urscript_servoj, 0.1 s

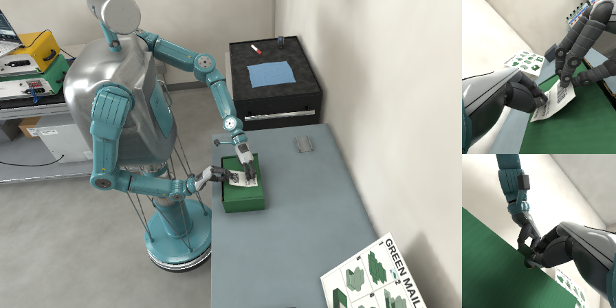R joints -27 1 -2 94 4 45 -4, 365 -226 102, 95 -3 -31, 31 -1 95, 0, tips 15 41 124, 21 52 125, 4 53 124. L joints 74 -12 -121 57 -32 -3 122, 441 -228 89, 12 -36 -92, -30 88 -38, 0, tips 13 -47 122, 22 -49 125, 4 -49 124. Torso joints 435. Base. Camera 407 -996 988, -2 71 -70, 99 -6 -9
servoj([-0.4786, 0.0104, -0.0268, 1.6464, 0.0739, 0.7829, -0.0741]) # right
rq_move(255) # right
set_thumb([0.015, 0.041, 0.124]) # right
set_index([0.021, 0.052, 0.125]) # right
set_middle([0.004, 0.053, 0.124]) # right
servoj([1.2920, -0.2035, -2.1073, 0.9867, -0.5651, -0.0449, 2.1270]) # left
rq_move(255) # left
set_thumb([0.013, -0.047, 0.122]) # left
set_index([0.022, -0.049, 0.125]) # left
set_middle([0.004, -0.049, 0.124]) # left
set_torso([0.435])
set_base([0.000, 0.000, 0.0000])

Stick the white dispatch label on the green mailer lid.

servoj([-0.4791, 0.0110, -0.0262, 1.6497, 0.0738, 0.7786, -0.0727]) # right
set_thumb([0.016, 0.051, 0.120]) # right
set_index([0.020, 0.044, 0.122]) # right
set_middle([0.005, 0.050, 0.123]) # right
servoj([1.2640, -0.2089, -2.0917, 0.9502, -0.5803, -0.0222, 2.1153]) # left
set_thumb([0.020, -0.074, 0.106]) # left
set_index([0.018, -0.027, 0.112]) # left
set_middle([0.005, -0.039, 0.118]) # left
